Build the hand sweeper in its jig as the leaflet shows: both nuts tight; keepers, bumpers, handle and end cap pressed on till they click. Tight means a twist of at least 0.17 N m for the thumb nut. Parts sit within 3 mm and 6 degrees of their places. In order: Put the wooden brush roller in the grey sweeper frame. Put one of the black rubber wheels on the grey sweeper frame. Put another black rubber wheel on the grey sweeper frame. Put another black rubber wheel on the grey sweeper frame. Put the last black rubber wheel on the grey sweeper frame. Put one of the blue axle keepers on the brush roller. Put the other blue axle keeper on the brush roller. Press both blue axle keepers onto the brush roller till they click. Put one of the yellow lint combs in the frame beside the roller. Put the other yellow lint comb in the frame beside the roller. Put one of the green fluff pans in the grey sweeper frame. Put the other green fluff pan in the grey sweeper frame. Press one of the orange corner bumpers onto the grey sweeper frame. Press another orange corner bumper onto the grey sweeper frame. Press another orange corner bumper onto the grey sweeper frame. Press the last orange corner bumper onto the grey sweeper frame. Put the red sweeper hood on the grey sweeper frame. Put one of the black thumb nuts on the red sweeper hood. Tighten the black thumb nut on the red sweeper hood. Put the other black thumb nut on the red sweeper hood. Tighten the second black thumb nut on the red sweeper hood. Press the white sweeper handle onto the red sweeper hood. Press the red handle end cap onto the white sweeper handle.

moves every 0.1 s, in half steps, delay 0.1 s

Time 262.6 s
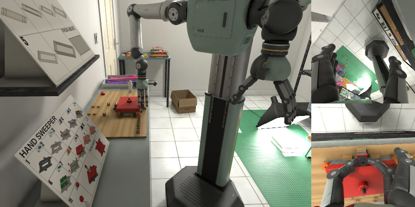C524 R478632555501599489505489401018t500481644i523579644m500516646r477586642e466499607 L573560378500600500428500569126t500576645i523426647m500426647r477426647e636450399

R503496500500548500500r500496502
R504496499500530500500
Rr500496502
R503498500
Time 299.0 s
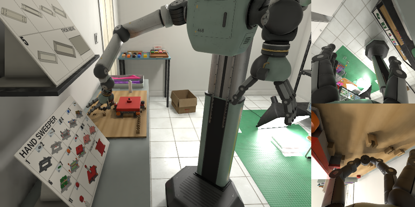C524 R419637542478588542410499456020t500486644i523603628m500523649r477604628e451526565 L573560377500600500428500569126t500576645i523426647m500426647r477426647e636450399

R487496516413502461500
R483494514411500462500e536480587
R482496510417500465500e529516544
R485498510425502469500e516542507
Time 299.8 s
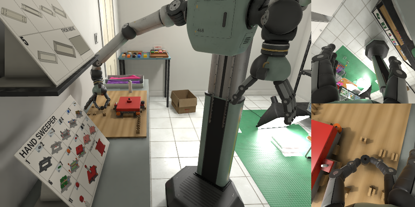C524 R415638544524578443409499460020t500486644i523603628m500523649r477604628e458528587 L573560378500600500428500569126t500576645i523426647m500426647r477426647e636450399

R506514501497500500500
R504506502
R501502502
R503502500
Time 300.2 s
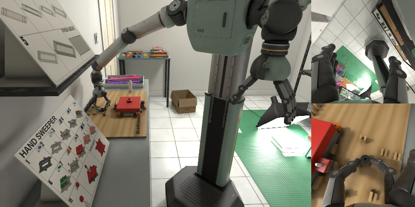C524 R415641545525575440408499460020t500486644i523603628m500523649r477604628e458533583 L573560378500600500428500569126t500576645i523426647m500426647r477426647e636450399

hold
R503498500
Rt500496502
Rt500495502
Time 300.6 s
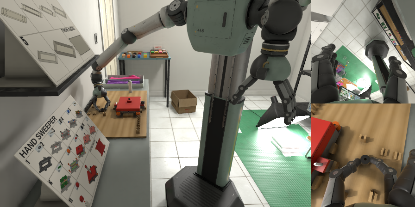C524 R414642545525576440408499460020t500486644i523603628m500523649r477604628e458533582 L573560378500600500428500569126t500576645i523426647m500426647r477426647e636450399

Rt500495502
Rt500497502
R504498499t500500501
Rt500503500
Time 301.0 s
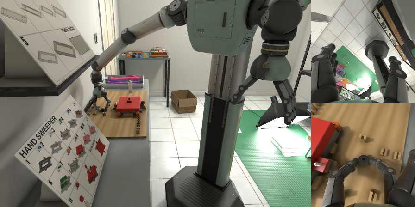C524 R414642545525576440408499460022t500481646i523603628m500520648r477604628e458533582 L573560378500600500428500569126t500576645i523426647m500426647r477426647e636450399

Rt500506498m500496499
Rt500509496
Rt500509496
Rt500507497m500497499
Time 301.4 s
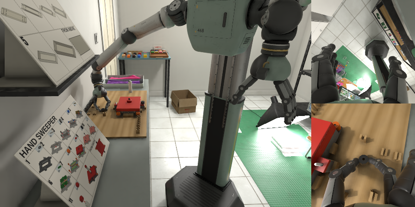C524 R415642545526576440408499460020t500482646i523603628m500520648r477604628e458533582 L573560378500600500428500569126t500576645i523426647m500426647r477426647e636450399

Rt500501500m500498500
Rt500497502m500498500
Rm500499499
Rt500497501
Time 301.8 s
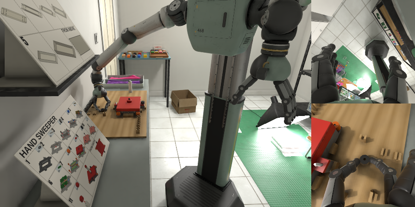C524 R415642545525576440408499460021t500483645i523603628m500522649r477604628e458533582 L573560378500600500428500569126t500576645i523426647m500426647r477426647e636450399

Rt500497500m500500499
Rt500495500m500502500
Rt500491499m500505499
Rt500487499i500500501m500507499r500499501
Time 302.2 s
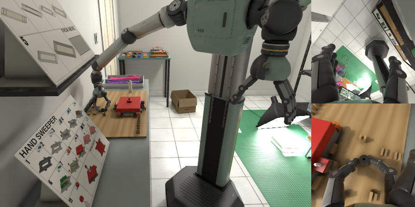C524 R415642545525576440408499460024t500481646i523603628m500522648r477604628e458533582 L573560378500600500428500569126t500576645i523426647m500426647r477426647e636450399

Rt500486499
Rt500489498i500499501m500503499
Rt500498500
Rt500503500m500499500
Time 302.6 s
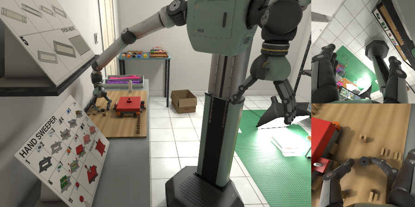C524 R415642545525576440408499460043t500468645i523603629m500528647r477603629e458533582 L573560378500600500428500569126t500576645i523426647m500426647r477426647e636450399

Ri500502498
hold
hold
R503496500
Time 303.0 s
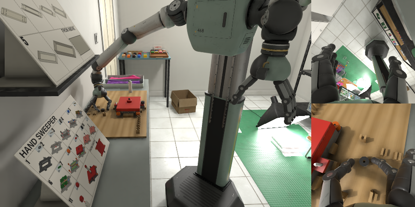C524 R415642545525576440408499460040t500470645i523601631m500528647r477603629e458533582 L573560378500600500428500569126t500576645i523426647m500426647r477426647e636450399

R502494499
R502490499
R503478500
R503464500501498502500
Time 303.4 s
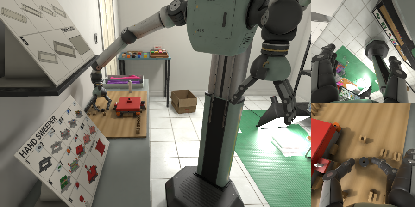C524 R414641544525576440408499460039t500471645i523601631m500527647r477603629e458532583 L573560378500600500428500569126t500576645i523426647m500426647r477426647e636450399

R503462500508488509500
R503470497514474520500
R503478495524458532500
R504480492533444543500
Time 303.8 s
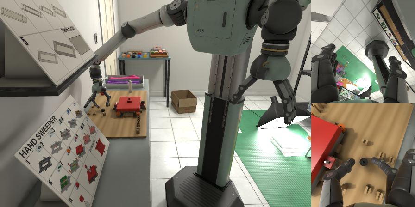C524 R414634544525582449415493448039t500471645i523601631m500527647r477603629e458524588 L573560378500600500428500569126t500576645i523426647m500426647r477426647e636450399

R506480492538434549500
R508482494539434551500
R506488495533444543500
R506496498527456532500
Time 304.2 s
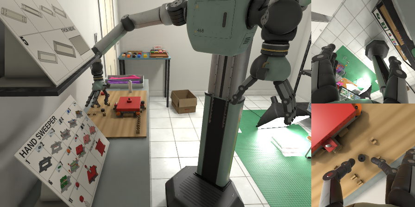C524 R415631543508598482452487413039t500471645i523601631m500527647r477603629e457515592 L573560378500600500428500569126t500576645i523426647m500426647r477426647e636450399

R503508497517474520500
R502520499508490509500
R501516502
R501506502
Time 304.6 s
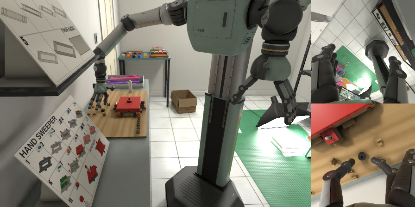C524 R415634543497600492469492405039t500471645i523601631m500527647r477603629e457515592 L573560378500600500428500569126t500576645i523426647m500426647r477426647e636450399

hold
hold
hold
hold
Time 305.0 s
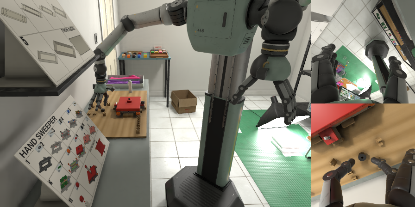C524 R415634543497600492469492405039t500471645i523601631m500527647r477603629e457515591 L573560378500600500428500569126t500576645i523426647m500426647r477426647e636450399

hold
R500514500t500503500i500502498m500497500
R498528501t500504499i500501499m500493498r500499501
R500530503t500514496i500499501m500479493r500496504
R501522502t500502500i500502498m500499500r500499500
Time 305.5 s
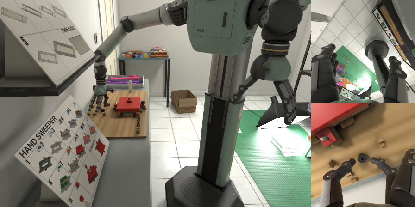C524 R415637543498600492469492405035t500472645i523600631m500525647r477603629e456517590 L573560378500600500428500569126t500576645i523426647m500426647r477426647e636450399

Rt500506499i500502498m500492498r500499501
R503502500t500496502i500503497m500509503r500502498
Ri500504497
Rm500508502
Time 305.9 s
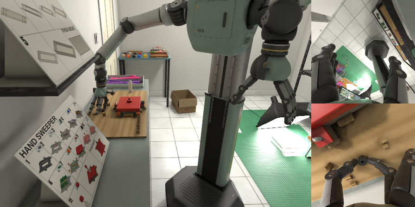C524 R415640543498600492469492405023t500477644i523600632m500518645r477602630e456518588 L573560378500600500428500569126t500576645i523426647m500426647r477426647e636450399

Ri500503497m500503501r500502498
Ri500501499
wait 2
R501498502
Rr500503497
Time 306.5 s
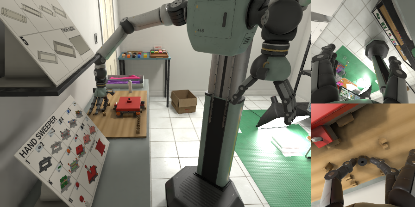C524 R414641543497600492469492405033t500474645i523603629m500524647r477601631e456518588 L573560378500600500428500569126t500576645i523426647m500426647r477426647e636450399

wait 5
Rt500504500m500496500r500502498
R503500503t500505500m500495500
Rt500505500m500495500
Rt500505500m500495500
Rt500505500m500495500
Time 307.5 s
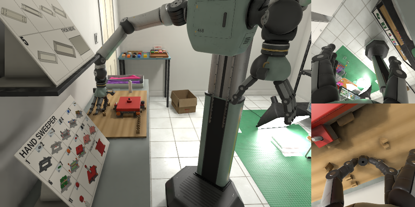C524 R414641544497600492469492405025t500478645i523603629m500520647r477600632e456519588 L573560378500600500428500569126t500576645i523426647m500426647r477426647e636450399

Rt500505500m500495500
Rt500503499i500499501m500494498
R503494500t500507497i500495504m500488495r500499500
R504480499t500510495i500494505m500483492r500496503
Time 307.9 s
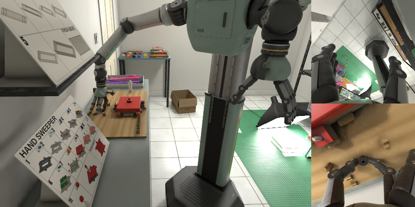C524 R414641544497600492469492405021t500480645i523602629m500518647r477600632e456518589 L573560378500600500428500569126t500576645i523426647m500426647r477426647e636450399

R507464502498496501500i500494505r500494505
R516452507500488500500t500512496i500494505m500484494r500495504
R530446511502480499500i500494505r500497502
R553442521503462500500i500493505r500497502
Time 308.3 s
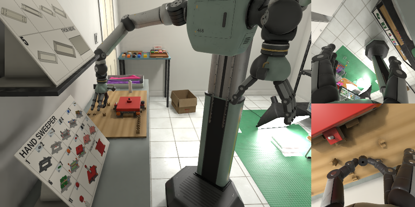C524 R417633545498600492474492404019t500481645i523595635m500517646r477592638e457515592 L573560378500600500428500569126t500576645i523426647m500426647r477426647e636450399

R571442532503448500500i500493505
R572450534503448500500t500511496r500497502
R561466527502456499500i500496503
R542492520502470499500
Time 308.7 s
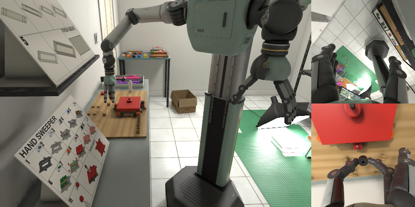C524 R430622551499600494509494401019t500481645i523589640m500517646r477589640e463506603 L573560378500600500428500569126t500576645i523426647m500426647r477426647e636450399

R525512511502484499500i500499500
R510524502i500501499
R503526500
R501516502
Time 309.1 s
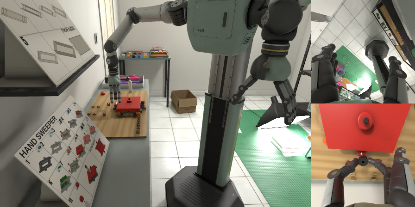C524 R435625553501600495520494402019t500481645i523584643m500517646r477587641e465504605 L573560378500600500428500569126t500576645i523426647m500426647r477426647e635450399

R501504502500500500500
R503498500
hold
hold
